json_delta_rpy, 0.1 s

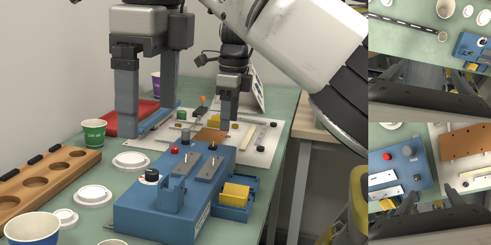R 309 -116 945, 0 0 -100, -1 -100 0, 72. L 302 393 1112, 0 0 -100, 0 -100 0, 110. Base. Camera 122 837 1261, 28 -90 -32, -95 -31 4

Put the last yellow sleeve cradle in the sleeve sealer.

{"right": {"position": {"x": 5.2, "y": -19.0, "z": 0.1}}}
